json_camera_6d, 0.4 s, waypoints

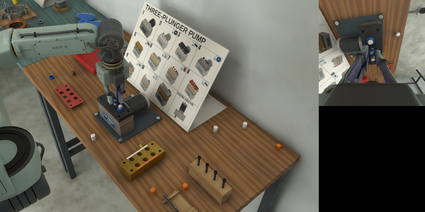R -143 -28 1056, -6 64 77, -85 36 -37, 18. Base. Camera 826, -1 -72 -69
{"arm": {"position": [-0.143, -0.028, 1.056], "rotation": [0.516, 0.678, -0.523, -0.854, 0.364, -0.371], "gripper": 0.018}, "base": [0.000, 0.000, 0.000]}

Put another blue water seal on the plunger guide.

{"arm": {"position": [-0.141, -0.020, 1.062], "rotation": [0.619, 0.629, -0.471, -0.782, 0.436, -0.446], "gripper": 0.008}, "base": [0.000, 0.000, 0.000]}
